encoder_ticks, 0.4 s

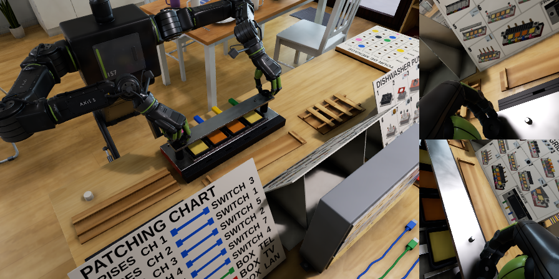R joints 93 29 -87 110 72 -63 40, 450 21 125, 0 0 -100, 69 73 0, 21, tips 15 29 124, 23 65 125, 6 66 125, -10 40 58, -21 40 53. L joints 123 87 -117 124 64 -75 59, 423 402 123, 0 0 -100, -94 -34 0, 21, tips 17 -30 123, 23 -67 125, 7 -65 124, -10 -40 59, -21 -40 53. Torso joints 405. Base. Camera 1068 -206 767, -61 34 -71, 53 85 -5
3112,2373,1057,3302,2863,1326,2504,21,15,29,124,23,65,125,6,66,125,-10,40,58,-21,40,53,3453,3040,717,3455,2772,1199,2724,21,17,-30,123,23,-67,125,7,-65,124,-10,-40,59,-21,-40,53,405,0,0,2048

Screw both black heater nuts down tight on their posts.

3137,2254,1037,3317,2720,1030,3054,7,16,46,119,22,58,123,6,56,122,-10,41,57,-21,41,52,3424,3090,757,3321,3105,1364,2030,6,17,-46,118,22,-60,123,6,-58,122,-10,-41,57,-21,-41,51,405,0,0,2048
